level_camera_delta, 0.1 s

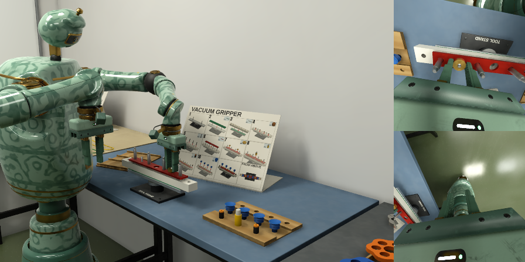R -294 356 1174, 0 100 0, -71 0 -70, 28. L -91 465 1439, -1 100 1, -61 -1 79, 29. Base. Camera 586, 0 23 97, 100 1 0

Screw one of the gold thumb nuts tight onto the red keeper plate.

R500500500 L500500500500554500471 B500500500
